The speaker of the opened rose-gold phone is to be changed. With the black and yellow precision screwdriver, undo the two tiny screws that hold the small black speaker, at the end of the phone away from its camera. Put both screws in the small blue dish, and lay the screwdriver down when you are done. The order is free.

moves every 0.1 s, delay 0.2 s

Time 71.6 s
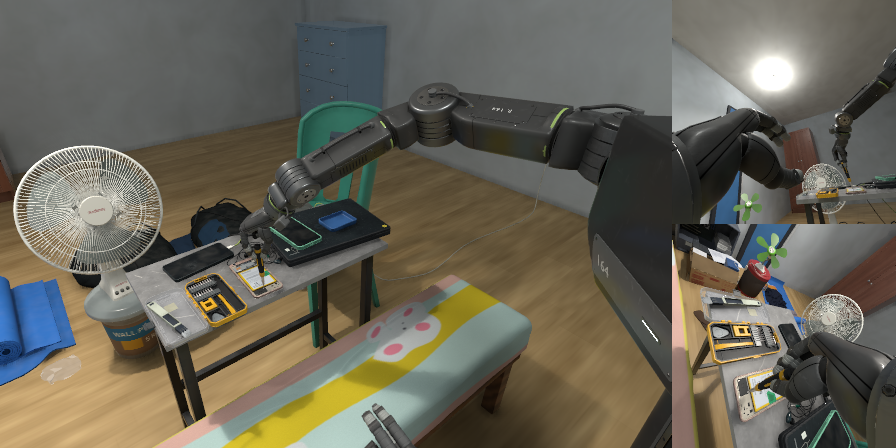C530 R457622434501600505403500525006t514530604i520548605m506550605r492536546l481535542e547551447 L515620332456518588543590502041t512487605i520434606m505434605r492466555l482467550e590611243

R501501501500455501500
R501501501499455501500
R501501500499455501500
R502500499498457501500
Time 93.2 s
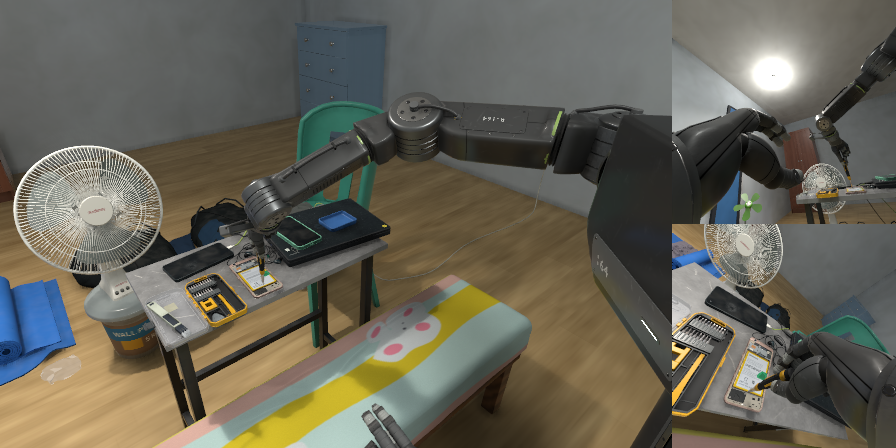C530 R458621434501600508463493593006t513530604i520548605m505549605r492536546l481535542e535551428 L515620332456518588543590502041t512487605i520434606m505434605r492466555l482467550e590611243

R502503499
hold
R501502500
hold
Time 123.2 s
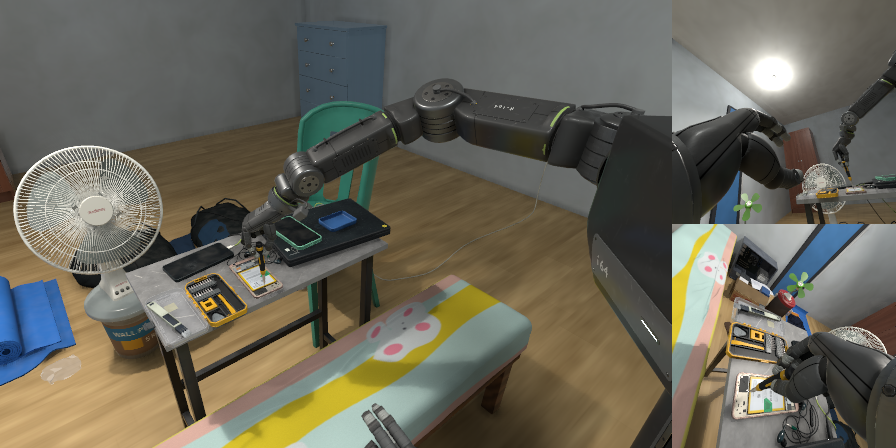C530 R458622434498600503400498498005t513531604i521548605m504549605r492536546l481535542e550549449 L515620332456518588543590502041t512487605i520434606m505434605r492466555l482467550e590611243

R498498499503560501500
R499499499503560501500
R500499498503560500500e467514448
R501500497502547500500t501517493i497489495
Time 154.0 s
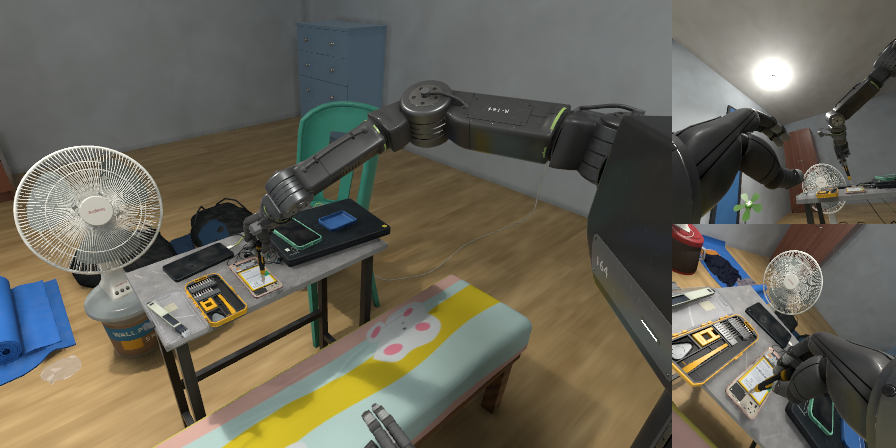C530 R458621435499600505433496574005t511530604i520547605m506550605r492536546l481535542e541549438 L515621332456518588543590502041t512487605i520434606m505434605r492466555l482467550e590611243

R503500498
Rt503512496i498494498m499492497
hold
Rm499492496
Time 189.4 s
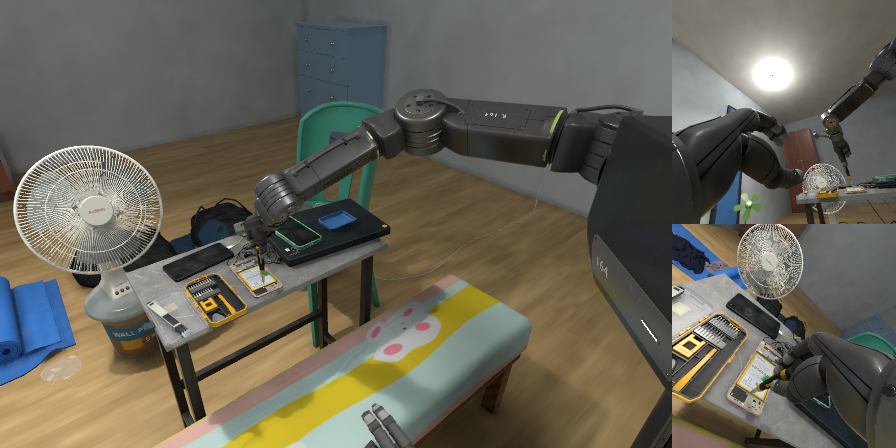C530 R458621434499600504452496588006t513530604i519548605m505549605r492536546l481535542e539551435 L515620332456518588543590502041t512487605i520434606m505434605r492466555l482467550e590611243

Rt502515495i499491497m500493497
Rt501512496i499493498m500494498
hold
Rm499494497
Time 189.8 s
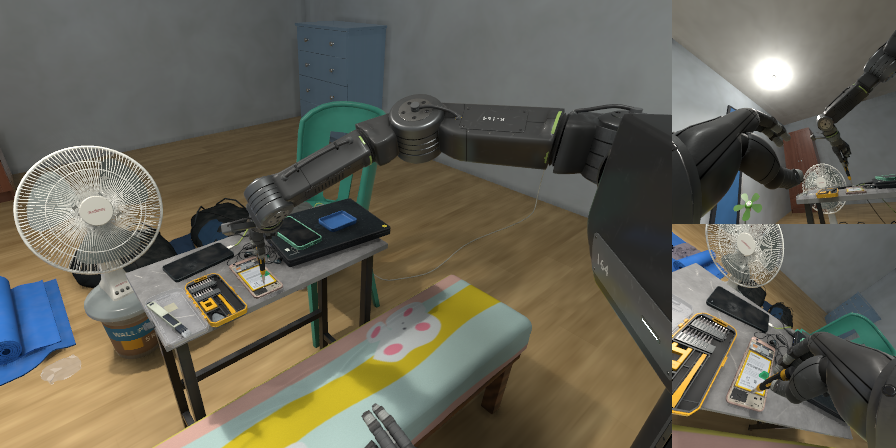C530 R458622434500600505464495593006t513530604i520548605m505549605r492536546l481535542e536553430 L515620332456518588543590502041t512487605i520434606m505434605r492466555l482467550e590610243

Ri499493497
hold
hold
R501500501
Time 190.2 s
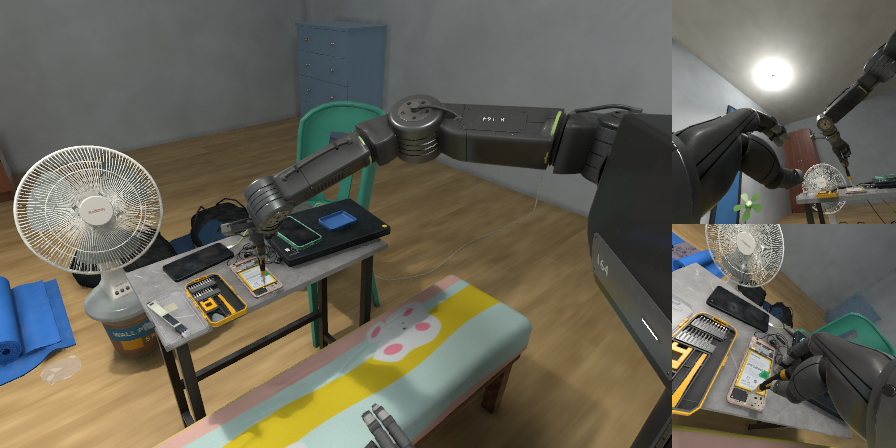C530 R458622434500600505464495593006t513530604i520548605m505549605r492536546l481535542e536553430 L515620332456518588543590502041t512487605i520434606m505434605r492466555l482467550e590610243

R500501502
R500502502
R500502501
R501502500
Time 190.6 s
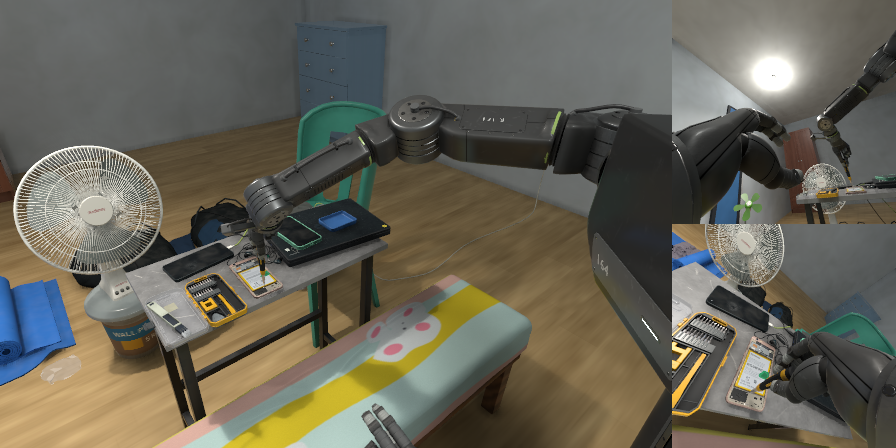C530 R458622434500600505464495593006t513530604i520548605m504549605r492536546l481535542e536553430 L515621332456518588543590502041t512487605i520434606m505434605r492466555l482467550e590610243

R501502500
hold
hold
hold
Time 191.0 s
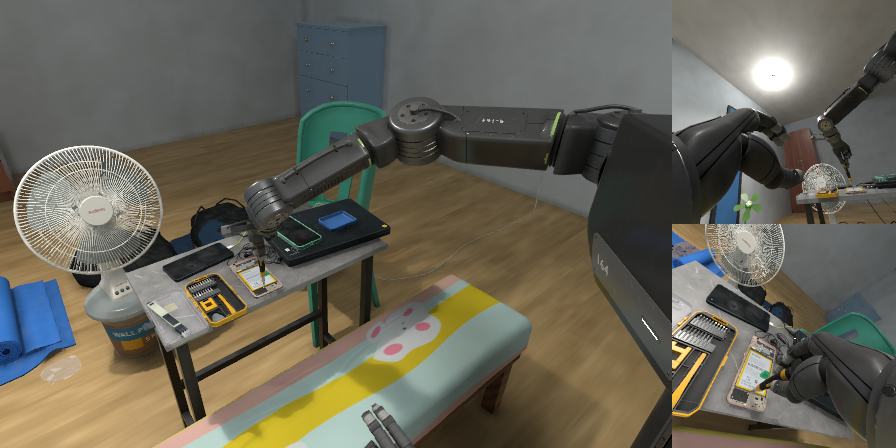C530 R458623434500600505464496593006t513530604i520548605m504549605r492536546l481535542e536554429 L515620332456518588543590502041t512487605i520434606m505434605r492466555l482467550e590610243

hold
hold
hold
R501495500
R501492500
R501492499
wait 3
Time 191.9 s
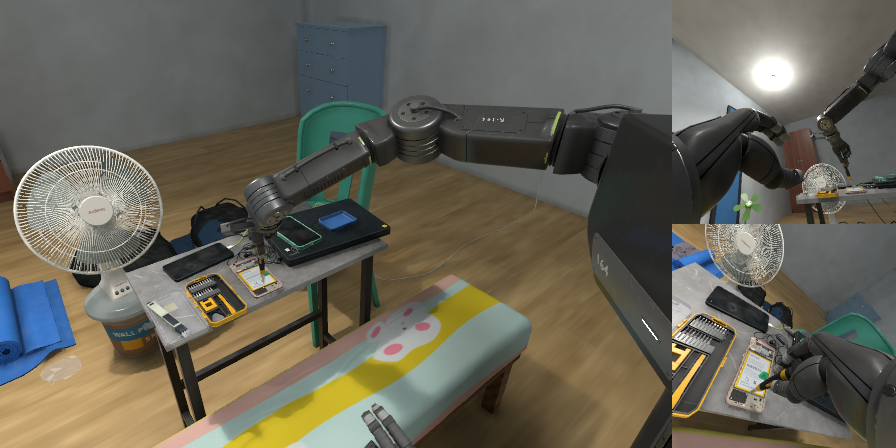C530 R458621434500600505464495593006t513530604i520548605m504549605r492536546l481535542e536553430 L515620332456518588543590502041t512487605i520434606m505434605r492466555l482467550e590610243

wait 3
R501501499
R501503499
R501504499
R501503499
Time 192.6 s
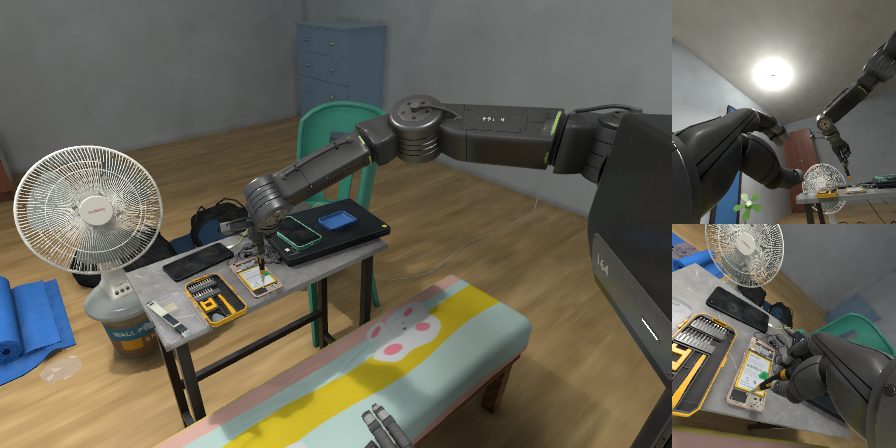C530 R458621434500600505464495593006t513530604i520548605m504549605r492536546l481535542e536553430 L515620332456518588543590502041t512487605i520434606m505434605r492466555l482467550e590610243

R501502499
R501502500
Rt500513495
Rt500514495i498492497
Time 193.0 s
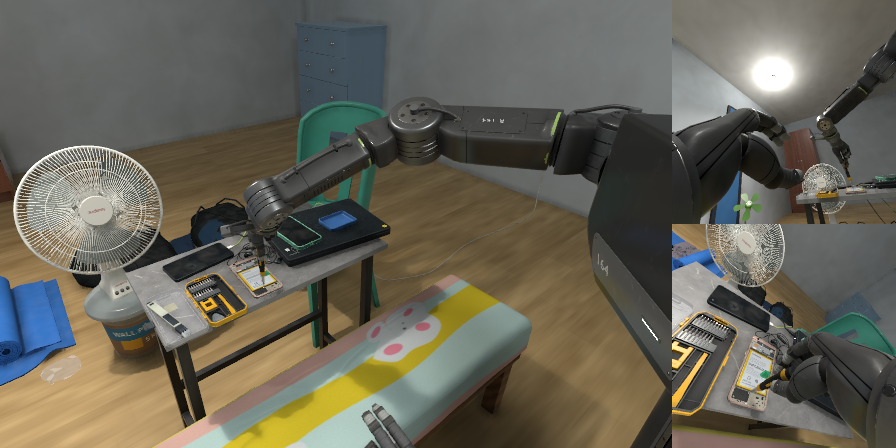C530 R458623434500600505464495593006t513530604i520548605m504549604r492536546l481535542e536554429 L515620332456518588543590502041t512487605i520434606m505434605r492466555l482467550e590610243

Rt500513495i498493497
hold
hold
hold
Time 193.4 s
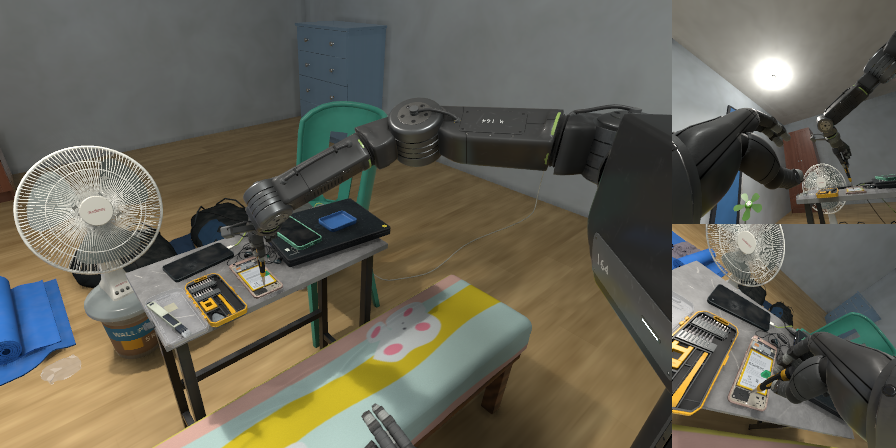C530 R458623434500600505464495593006t512530604i520548605m504549605r492536546l481535542e536554429 L515620332456518588543590502041t512487605i520434606m505434605r492466555l482467550e590610243

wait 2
R501500500500486500500
R501500499500471500500e514491525
R502500500500461500500
R503500500499457500500t501515494i499492497
R503500500499456500500t501517494i498491497m500492497e522494532
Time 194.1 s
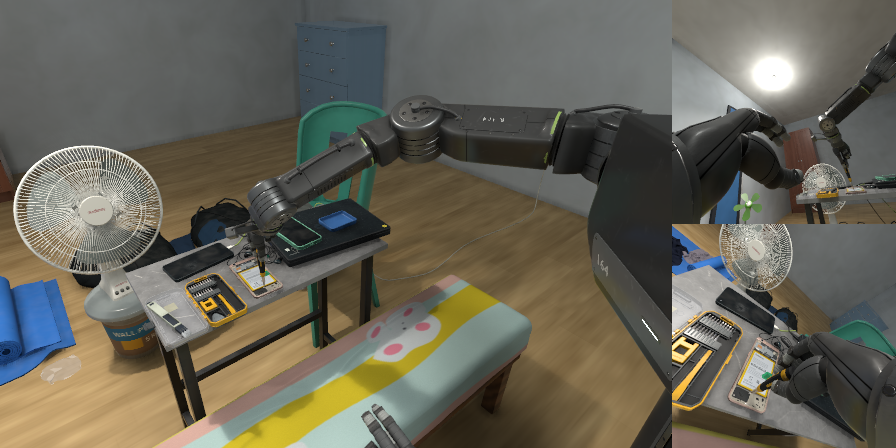C530 R457623434500600505452495588006t512530604i520548605m504549605r492536546l481535542e537553432 L515621332456518588543590502041t512487605i520434606m505434605r492466555l482467550e590610243

R502500500499455500500t502518493i498490496m500491496
R502500500500455500500
R502501500500455500500e516499519
R502501500499455500500
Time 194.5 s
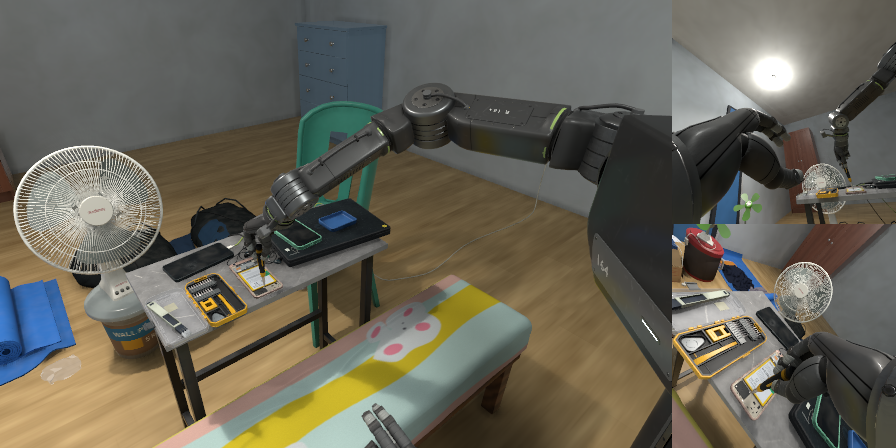C530 R458623434498600504416496554005t512531604i519548605m504549605r492536546l481535542e545550443 L515620332456518588543590502041t512487605i520434606m505434605r492466555l482467550e590611243

R502501501499456500500
R501500501499456501500
R500500502500456501500
R500500502499456501500
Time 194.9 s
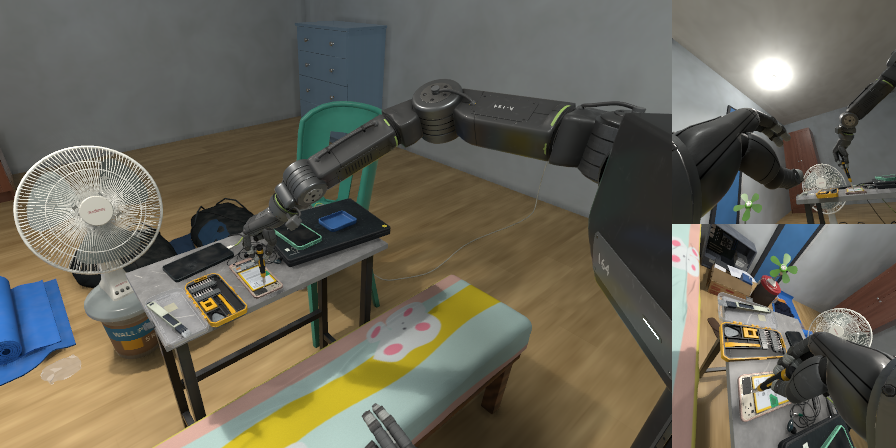C530 R458623433498600503401497511005t512531604i520548605m504549605r492536546l481535542e549550449 L515620332456518588543590502041t512487605i520434606m505434605r492466555l482467550e590610243

R501500502499455501500
R501500501498455501500
R501499500498457501500
R502496498498469501500
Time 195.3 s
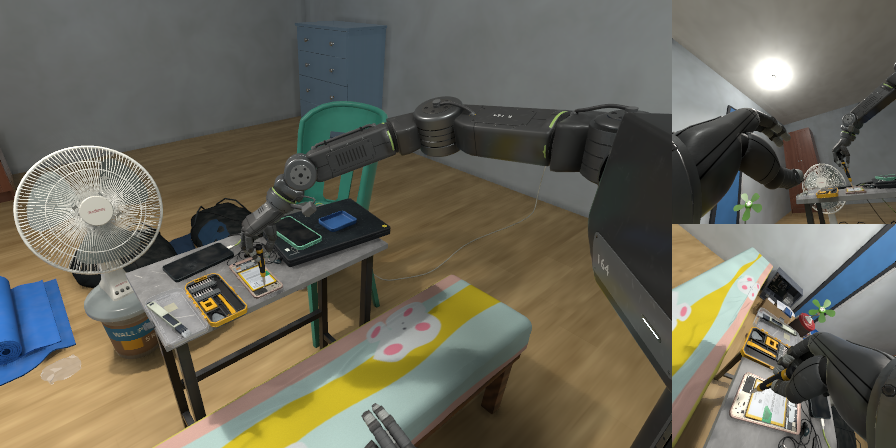C530 R458623434497600502410498456005t512531604i520548605m504549605r492536546l481535542e550559449 L515620332456518588543590502041t512487605i520434606m505434605r492466555l482467550e590610243

R502492498499486501500
R502492499500513501500
R501494500500535500500t501515495i498491497m501493497e522481530
R502497499499548500500t501513495i498492497m501494497e523472530
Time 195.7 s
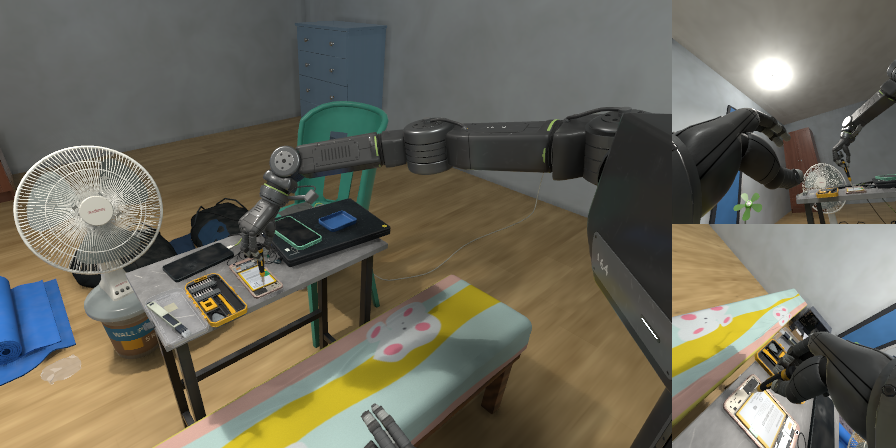C530 R458623434496600499433496426005t512531604i520548605m504549605r492536546l481535542e545564441 L515621332456518588543590502041t512487605i520434606m505434605r492466555l482467550e590610243

R502499498498551501500t501515495i498491497m500493497
R502499497498549502500t502517493i498490496m500491496
R502499498498548502500t502518493
R502498498498548501500e492482493
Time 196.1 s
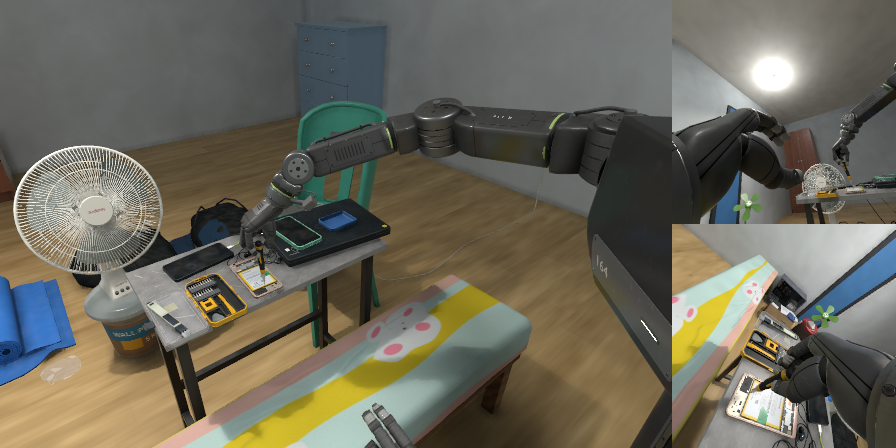C530 R458621434497600502407498463006t512530604i519548605m505549605r492536546l481535542e551556450 L515620332456518588543590502041t512487605i520434606m505434605r492466555l482467550e590611243

R501498499498552501500
R499498500499556502500
R498498501500559502500e477501473
R499498500500560501500
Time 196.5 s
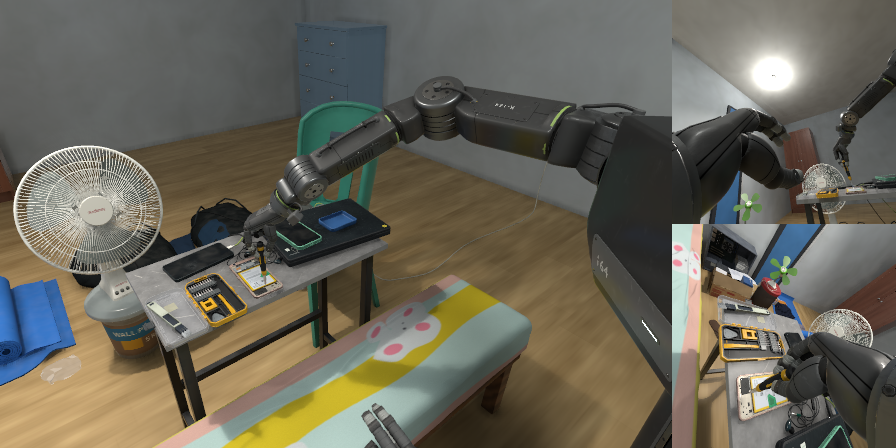C530 R459622434497600501402497518006t512530604i519548605m506550605r492536546l481535542e550549449 L515620332456518588543590502041t512487605i520434606m505434605r492466555l482467550e590611243

R500498499500560501500
R501499499500556500500e470508455
R502500498500539500500
R502500498501521499500
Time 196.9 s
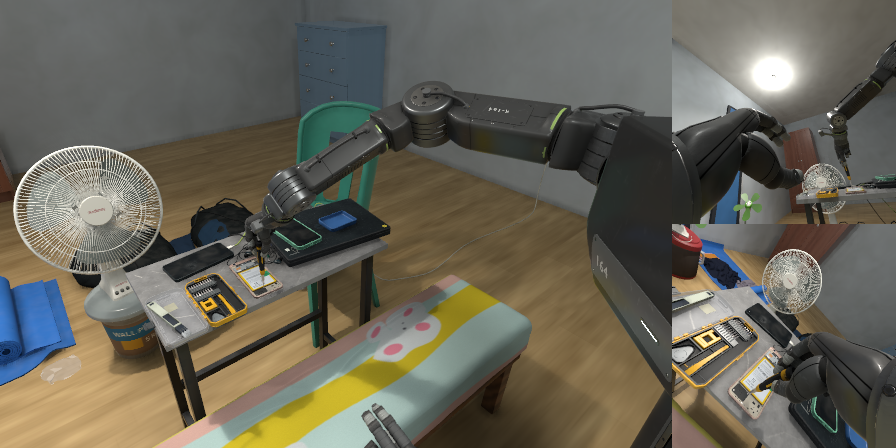C530 R458621434497600502434496575006t512530604i519548605m506550605r492536546l481535542e542550440 L515620332456518588543590502041t512487605i520434606m505434605r492466555l482467550e590611243

hold
Rt502512496i499493498m499493497
hold
Ri499493497
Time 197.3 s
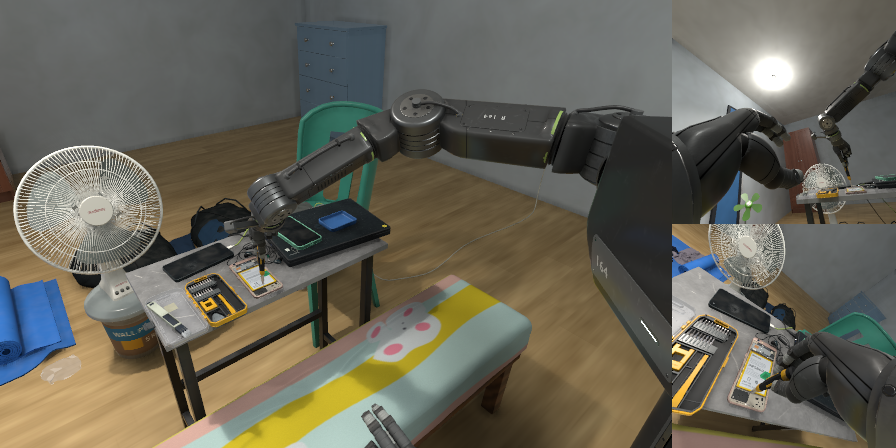C530 R458621434498600503463496593006t512530604i519548605m506550605r492536546l481535542e537551431 L515620332456518588543590502041t512487605i520434606m505434605r492466555l482467550e590611243

hold
hold
hold
R500500501
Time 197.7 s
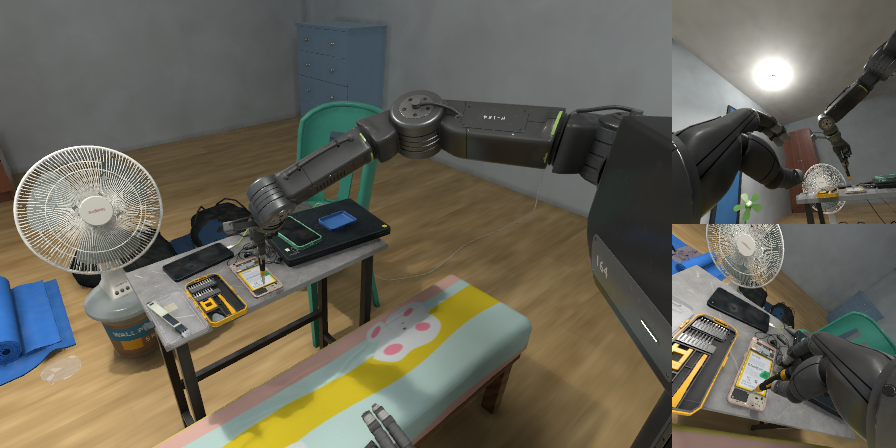C530 R458622434498600503464496593006t512530604i520548605m505549605r492536546l481535542e536551431 L515621332456518588543590502041t512487605i520434606m505434605r492466555l482467550e590611243

R499500502
R499500502
hold
hold
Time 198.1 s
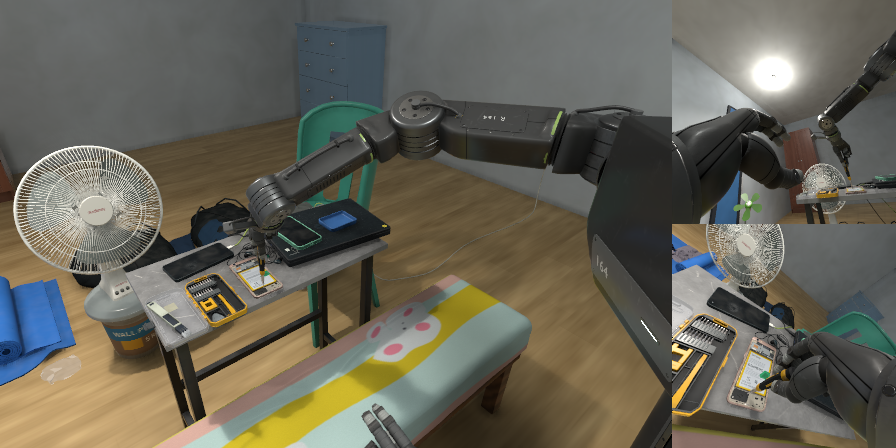C530 R458622434498600503463496593006t512530604i520548605m505549605r492536546l481535542e536551430 L515620332456518588543590502041t512487605i520434606m505434605r492466555l482467550e590611243

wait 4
R502499500
R503499500
R503499500t503513495
hold
hold
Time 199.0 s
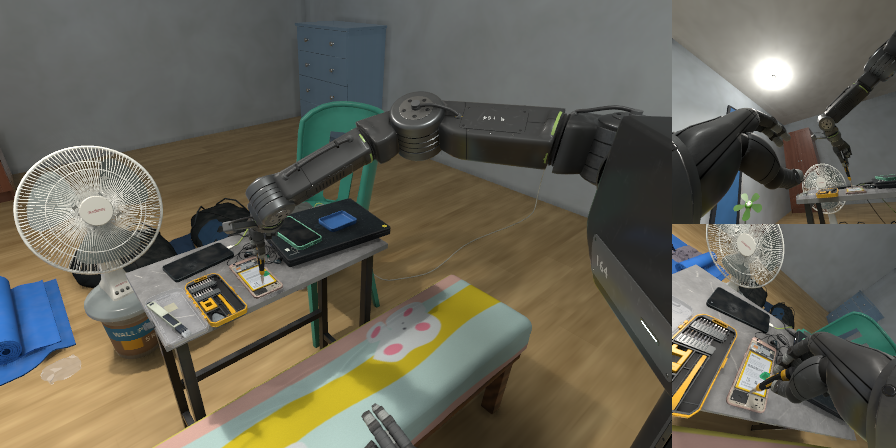C530 R458622434498600503463496593006t512530604i520548605m505549605r492536546l481535542e536552430 L515620332456518588543590502041t512487605i520434606m505434605r492466555l482467550e590611243

hold
hold
hold
hold
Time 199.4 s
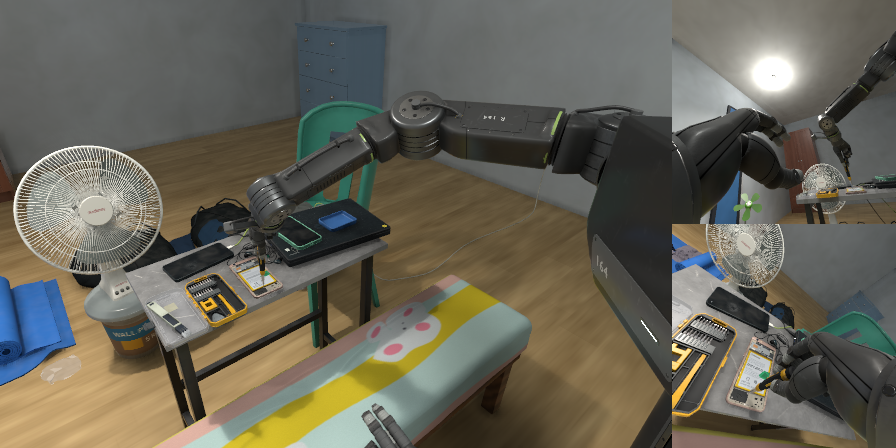C530 R458622434498600503463496593006t513530604i520548605m505549605r492536546l481535542e536551431 L515621332456518588543590502041t512487605i520434606m505434605r492466555l482467550e590611243

R502500500
R502501501
R502502501
hold
R501502500
R501503500
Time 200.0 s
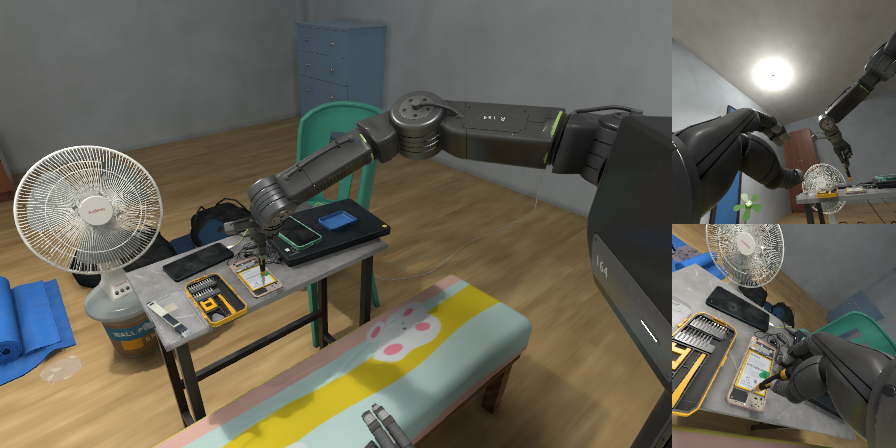C530 R458622435498600503463496593006t513530604i520548605m505549605r492536546l481535542e537552431 L515620332456518588543590502041t512487605i520434606m505434605r492466555l482467550e590611243

Rt501513495i498492497m500493496
Rt501515494i498491497m500492496
Rt501517493m500491495
Rt502518492i498490496
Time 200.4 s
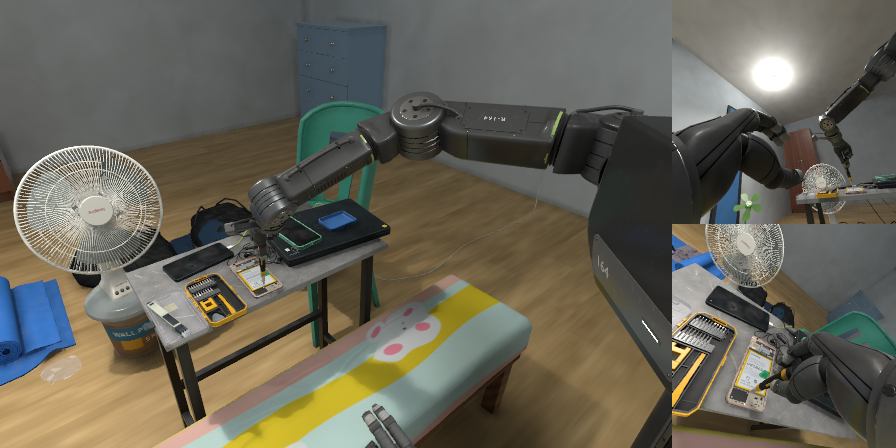C530 R458623435498600503464496593006t513530604i520548605m505549605r492536546l481535542e537552431 L515620332456518588543590502041t512487605i520434606m505434605r492466555l482467550e590611243

Rt502518493
hold
hold
hold
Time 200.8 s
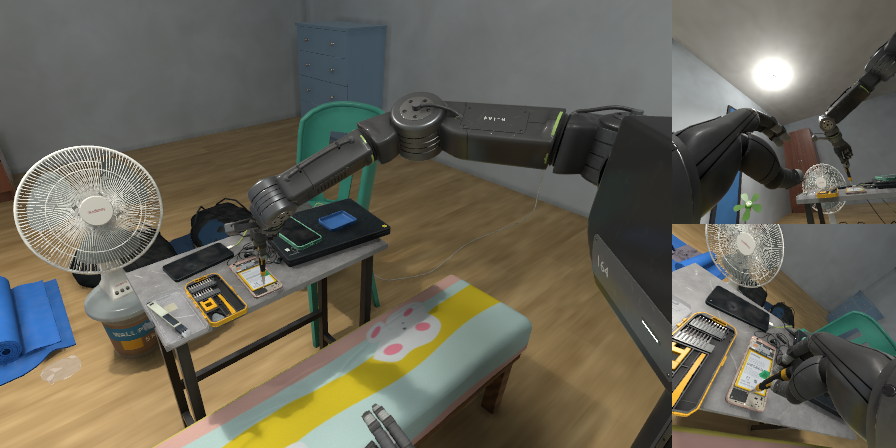C530 R458623435498600503464496593006t513530604i520548605m506549605r492536546l481535542e536552431 L515620332456518588543590502041t512487605i520434606m505434605r492466555l482467550e590611243

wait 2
R501501500500486500500
R501501501500472500500
R501501501500461500500e520490530
R501501501499457500500
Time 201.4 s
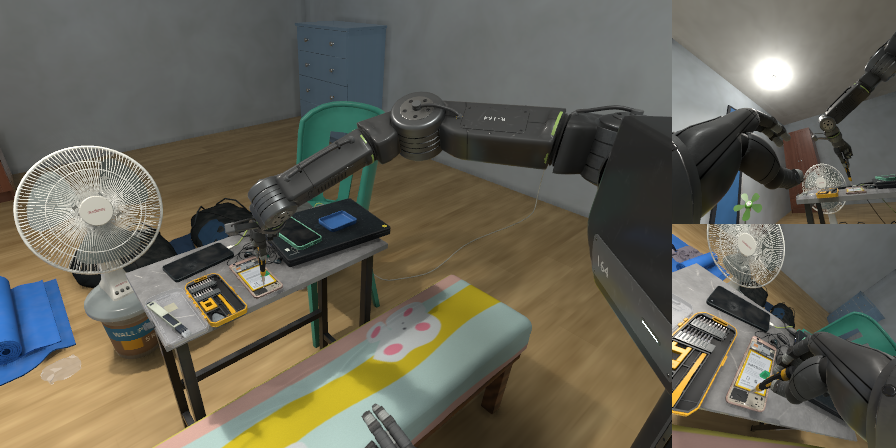C530 R458623435498600503460496592006t513530604i520548605m506549604r492536546l481535542e537552432 L515621332456518588543590502041t512487605i520434606m505434605r492466555l482467550e590611243

R500501501499455500500
R500501500499455500500
R500501501500455501500e518499521
R500501501499455500500
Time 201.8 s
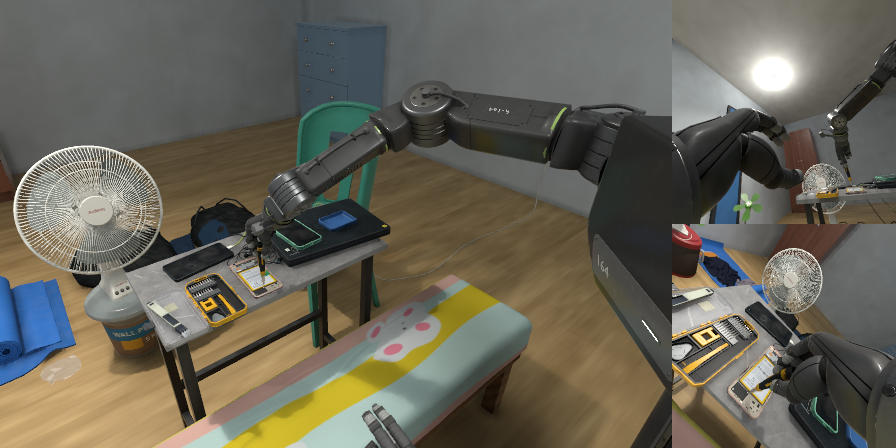C530 R458623435497600502424497564006t514530604i520548605m506549604r492536546l481535542e543549442 L515620332456518588543590502041t512487605i520434606m505434605r492466555l482467550e590611243

R500501500499455500500
R500501500499455500500
R499501501500455501500
R498501501500455502500
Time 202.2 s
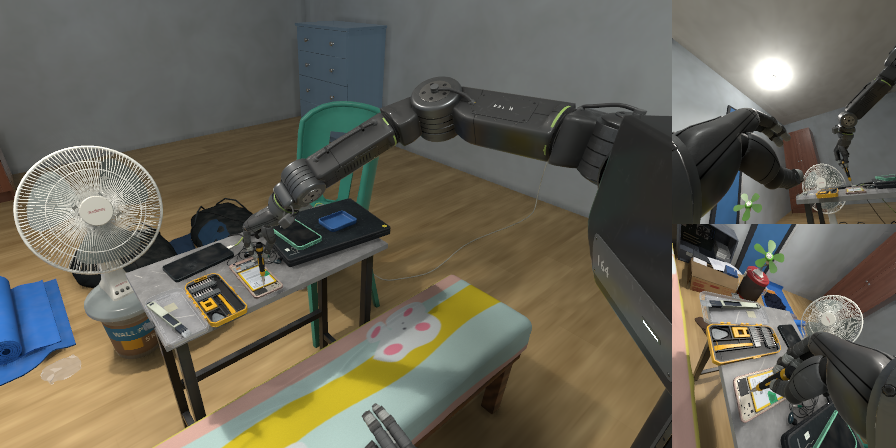C530 R458623435498600500402498518006t515530604i521548605m506549604r492536546l481535542e549549448 L515620332456518588543590502041t512487605i520434606m505434605r492466555l482467550e590611243

R499501501499455502500
R499501500499456501500
R500501499499458501500
R500501498499460501500t499518493m499492497
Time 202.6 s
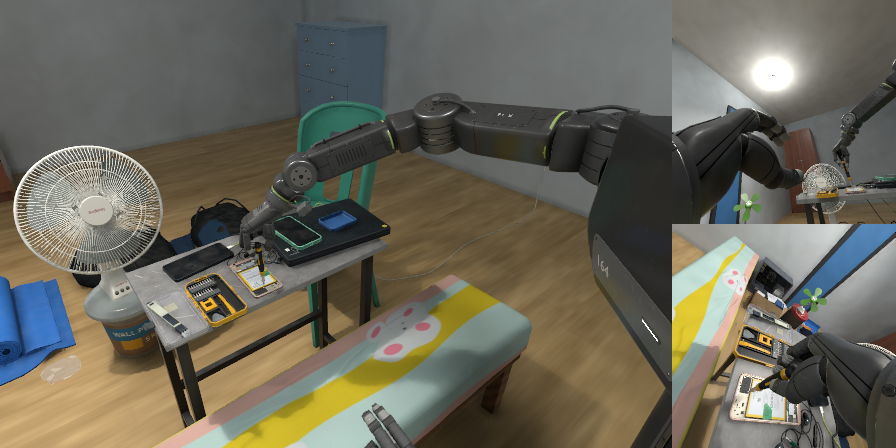C530 R457623435498600500405498468006t515530604i521548605m506549604r492536546l481535542e550557449 L515620332456518588543590502041t512487605i520434606m505434605r492466555l482467550e590611243

R502499497498468501500
R503496497498480501500
R503495498499497500500
R502495499501515500500t500515495i498492497e517491527
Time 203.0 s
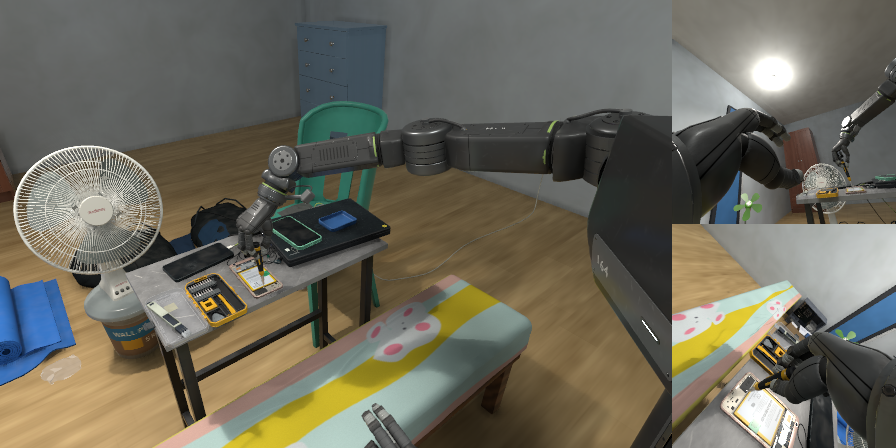C530 R456623435498600498426497433005t514530604i520548605m505549604r492536546l481535542e542565438 L515620332456518588543590502041t512487605i520434606m505434605r492466555l482467550e590611243

R502496499502529500500t500512496i498493498m500494497
R503498499501537500500t500513495i498493497m500493496
R504499498500543501500t501516494i498492497m500492496
R503499497500546502500t501518493i498491496m500491496e510464515
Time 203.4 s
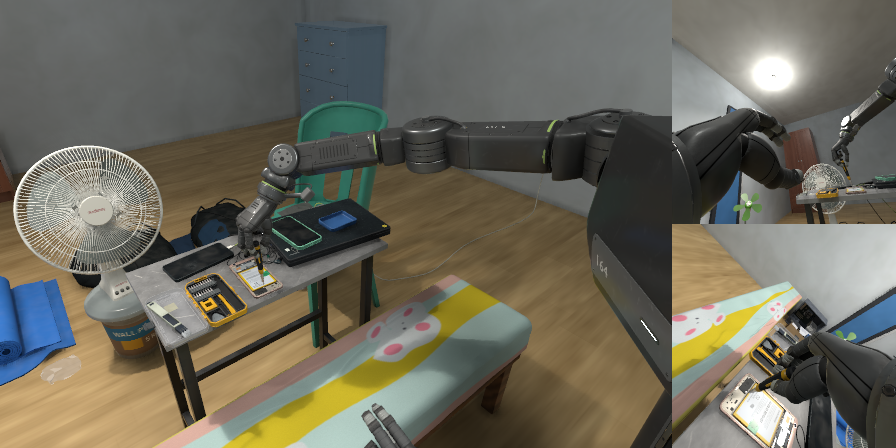C530 R457622435498600499423498436006t513530604i520548605m505549605r492536546l481535542e545563442 L515620332456518588543590502041t512487605i520434606m505434605r492466555l482467550e590611243

R504499496500547502500e502464505
R504499497500547502500e497477499
R502499497500549501500m499490495e494491494
R500498499501553502500
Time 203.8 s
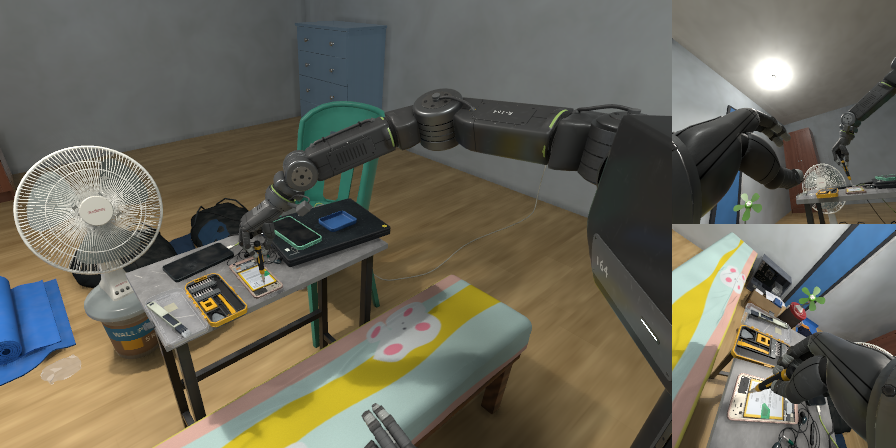C530 R457622435498600502402498482006t512530604i520547605m506549605r492536546l481535542e550552449 L515620332456518588543590502041t512487605i520434606m505434605r492466555l482467550e590611243

R499497499502557502500t503519493
R499497499503560502500e474503468
R500498498503561501500e467504457
R500499498503561501500
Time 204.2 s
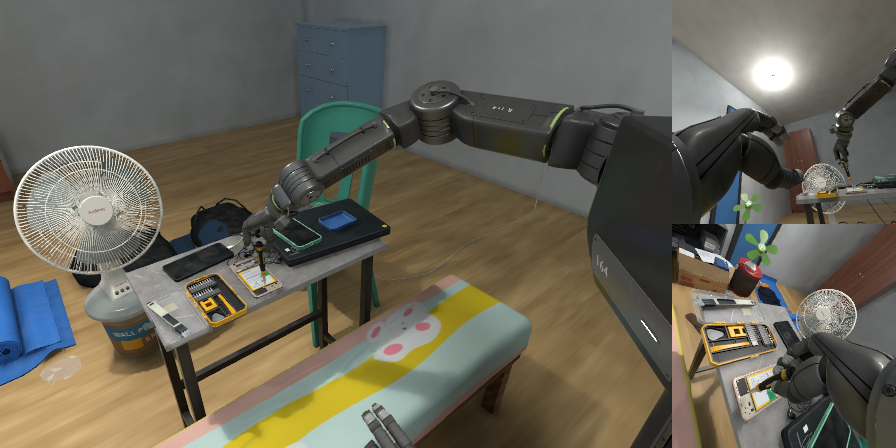C530 R458622434499600503405498531006t512530604i520547605m506549605r492536546l481535542e547550446 L515620332456518588543590502041t512487605i520434606m505434605r492466555l482467550e590611243

R501499498503550500500
R502500498502532500500
hold
R503500499t503515494i498492497m499491496
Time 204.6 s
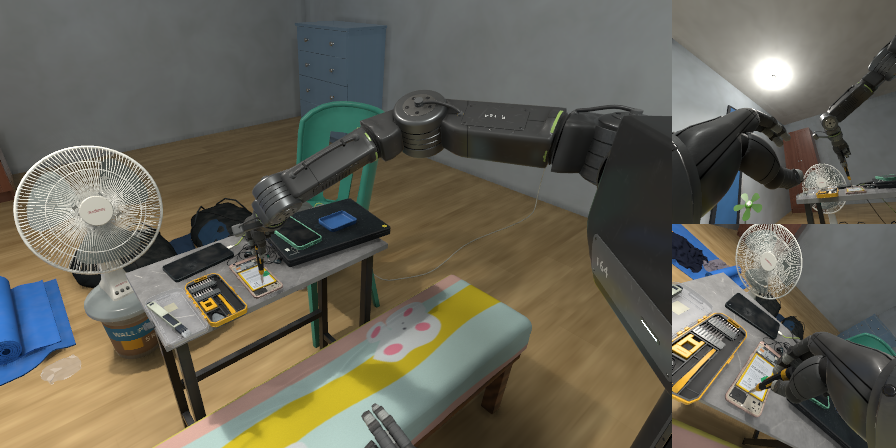C530 R457622434500600506452495588005t512530604i520548605m506549605r492536546l481535542e537552432 L515621332456518588543590502041t512487605i520434606m505434605r492466555l482467550e590611243

Rt502512496i498494498m499493497
hold
hold
Rt502513495
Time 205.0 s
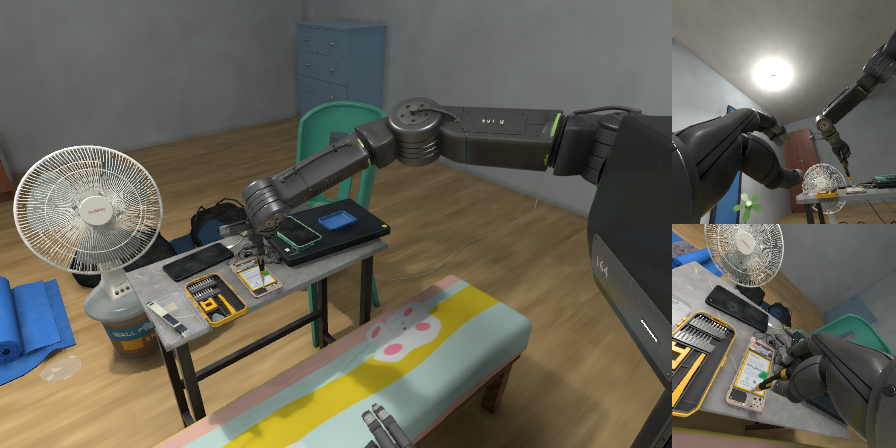C530 R458622434501600507464494593006t513530604i520548605m506549605r492536546l481535542e535554429 L515620332456518588543590502041t512487605i520434606m505434605r492466555l482467550e590611243

hold
hold
R498497494500500501500
R495496487499500501500
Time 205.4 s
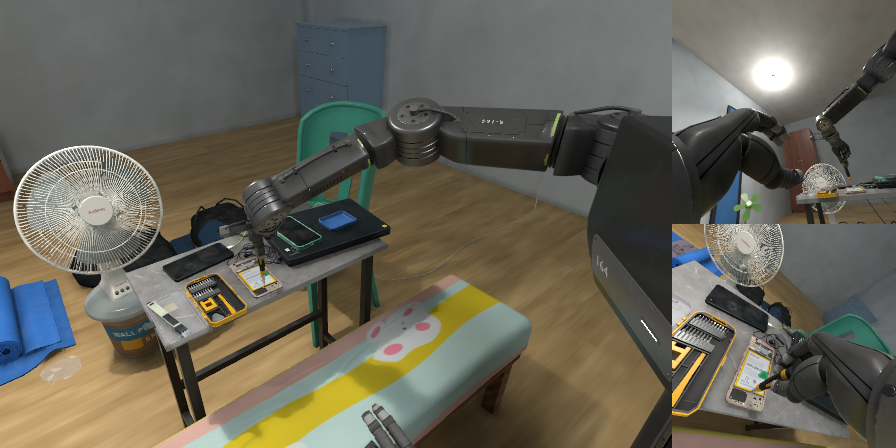C530 R458622434501600507464494593006t513530604i520548605m505549605r492536546l481535542e535554428 L515620332456518588543590502041t512487605i520434606m505434605r492466555l482467550e590611243

R493498483499500502500e494500486
R494501484
R496501489
hold
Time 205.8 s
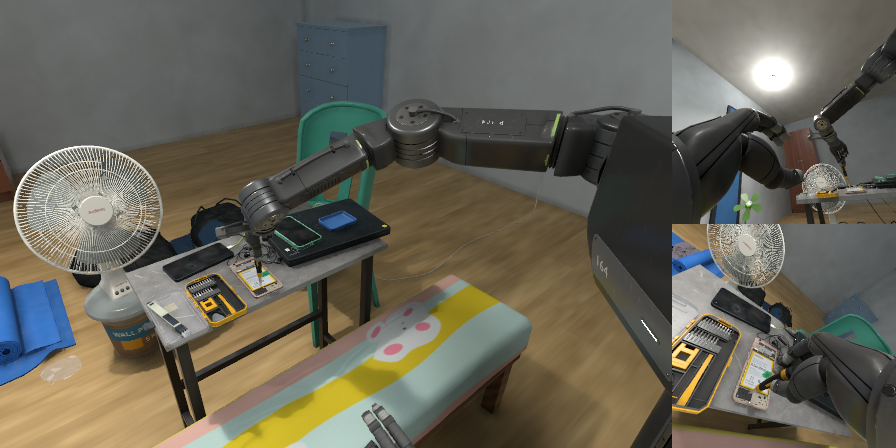C530 R456621431501600506464495593006t513530604i520548605m505549605r492536546l481535542e534554426 L515621332456518588543590502041t512487605i520434606m505434605r492466555l482467550e590611243

hold
R501500500
hold
hold
hold
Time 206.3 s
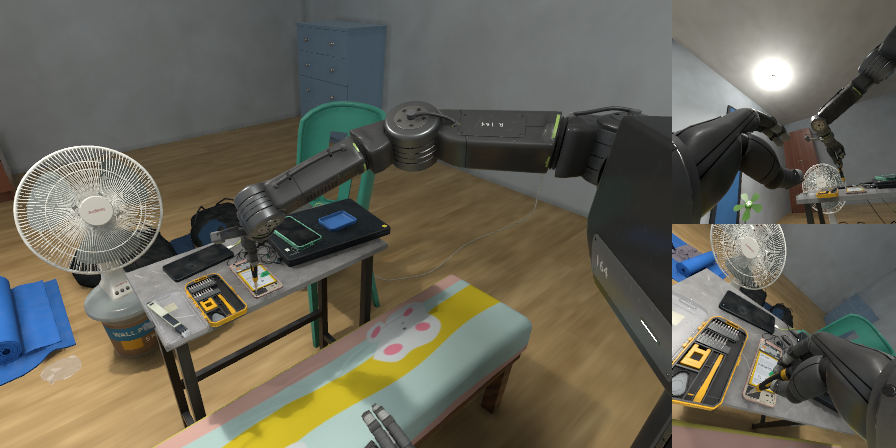C530 R455622428500600506464494593006t513530604i520548605m505549605r492536546l481535542e533554424 L515620332456518588543590502041t512487605i520434606m505434605r492466555l482467550e590611243

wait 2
R502500501
R502501501
R501502501
R501502501
R501502500
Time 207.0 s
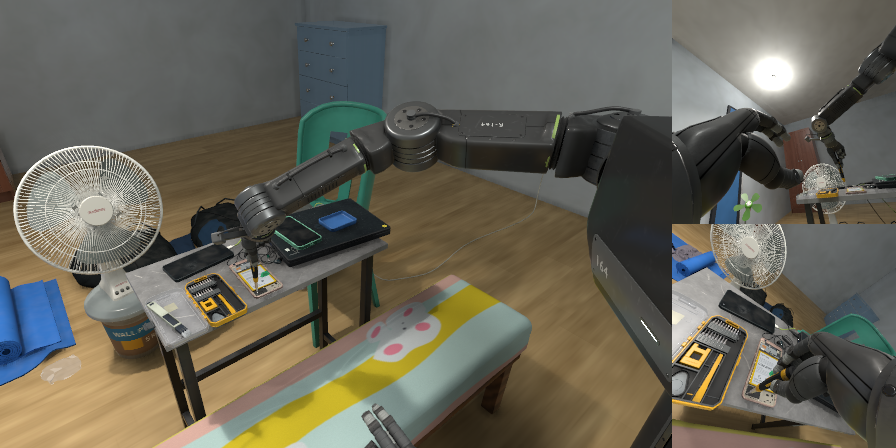C530 R455622428500600506464494593006t513530604i520548605m505549605r492536546l481535542e533554424 L515620332456518588543590502041t512487605i520434606m505434605r492466555l482467550e590611243

R501502500
Rt500512496
Rt501513495m500493496
Rt501516494i498492497m500492496
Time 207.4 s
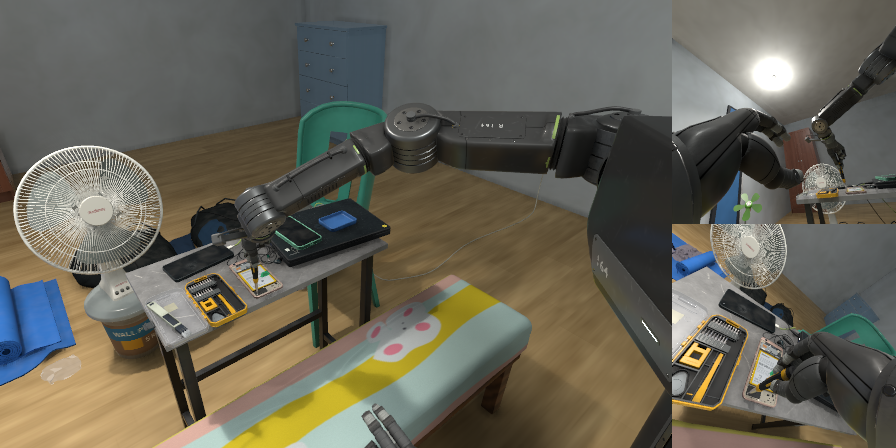C530 R455623428500600506464494593006t513530604i520548605m505549605r492536546l481535542e533555424 L515620332456518588543590502041t512487605i520434606m505434605r492466555l482467550e590611243

Rt501518493i498491496m499491495
Ri498490496m499490495
hold
Rt502518493
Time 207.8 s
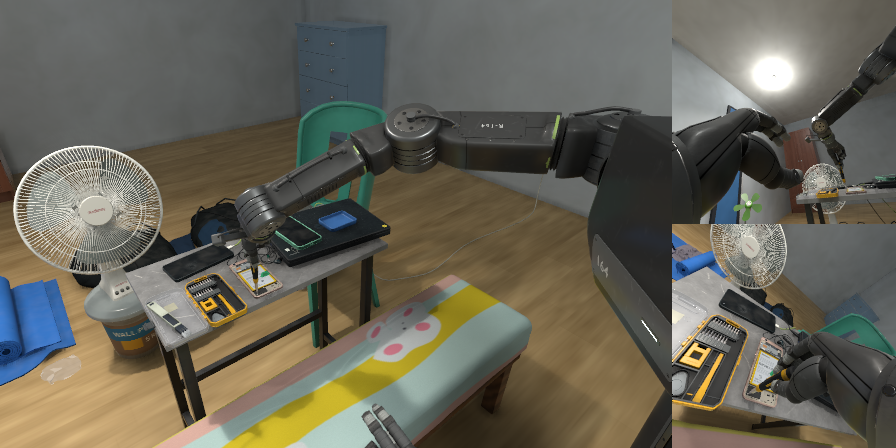C530 R455623428500600506464494593006t512530604i519548605m505549604r492536546l481535542e533555424 L515621332456518588543590502041t512487605i520434606m505434605r492466555l482467550e590611243

hold
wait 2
R502501500500485500500
R502501501500471500500
R502501501499461500500e518489537
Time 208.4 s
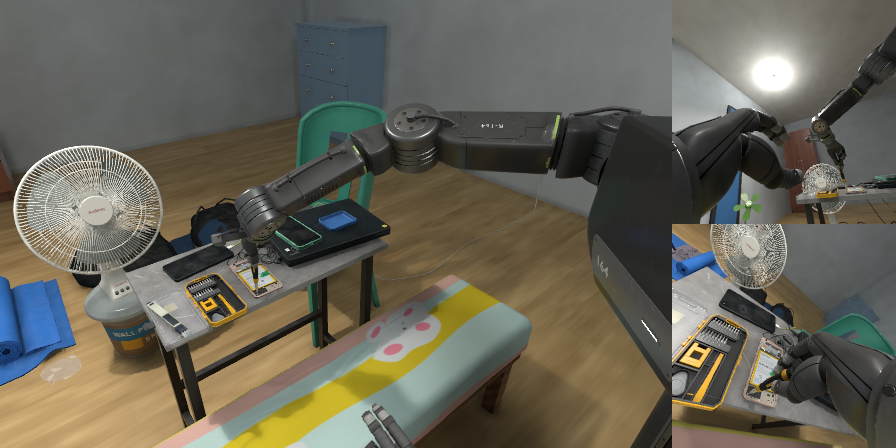C530 R455623428500600506463494593005t512530604i520548605m504549604r492536546l481535542e533555424 L515620332456518588543590502041t512487605i520434606m505434605r492466555l482467550e590611243

R502501501499457500500
R502501500499455500500
R502501500500455500500e520494531
R502501500500455500500
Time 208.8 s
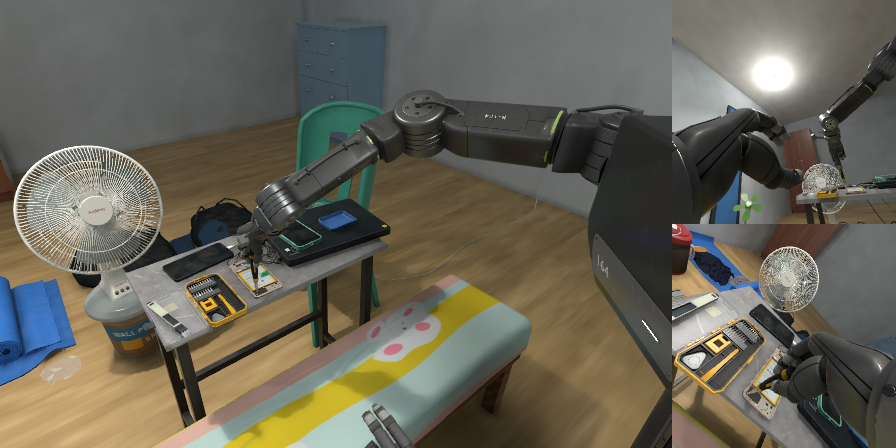C530 R455623428497600505428495569005t513530604i520548605m504549604r492536546l481535542e538552434 L515620332456518588543590502041t512487605i520434606m505434605r492466555l482467550e590611243

R502501501499455500500
R502502501499455500500
R501502501499455500500
R501501501499456501500
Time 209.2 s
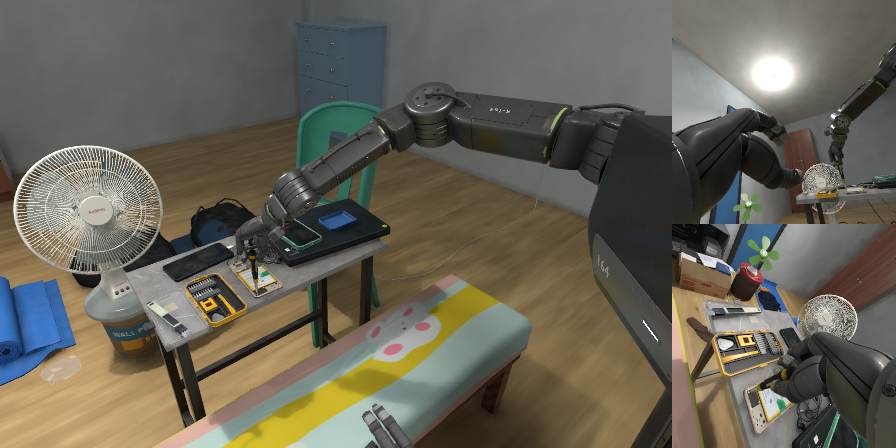C530 R455623428496600503403496524005t513530604i520548605m504549604r492536546l481535542e545550443 L515620332456518588543590502041t512487605i520434606m505434605r492466555l482467550e590611243

R500501502499456501500
R500501502499456501500
R500501502499455501500
R500501501499455501500
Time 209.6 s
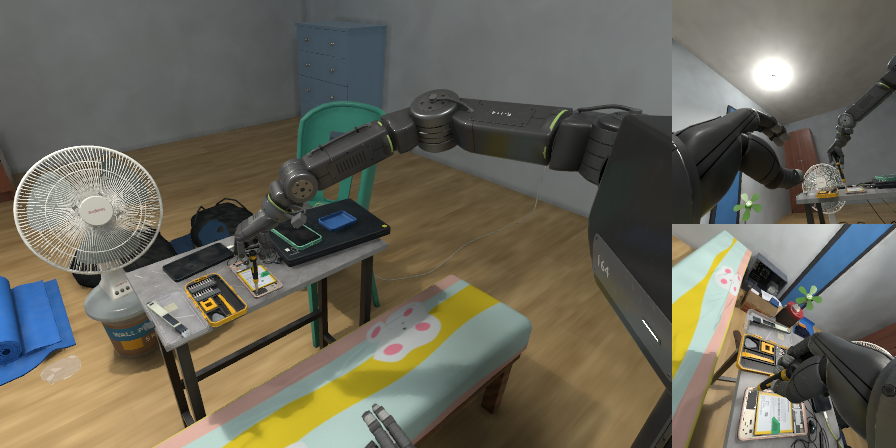C530 R455623428496600501402496480005t513530604i520548605m504549604r492536546l481535542e548554447 L515620332456518588543590502041t512487605i520434606m505434605r492466555l482467550e590611243

R501500500498457502500
R502497499498469502500
R502494498499486501500
R501493499500512500500e509490514
